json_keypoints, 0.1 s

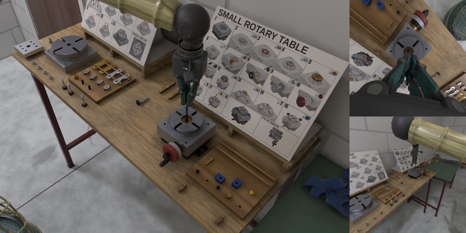R 723 -535 1040, 0 0 -100, -34 94 0, 4. Base. Camera 181 -946 1650, 53 45 -71, 65 -76 0
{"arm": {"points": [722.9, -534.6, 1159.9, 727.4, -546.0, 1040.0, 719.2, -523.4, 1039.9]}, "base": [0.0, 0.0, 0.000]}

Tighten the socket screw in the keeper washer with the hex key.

{"arm": {"points": [723.7, -537.2, 1158.5, 725.4, -546.2, 1038.5, 721.4, -526.6, 1038.6]}}
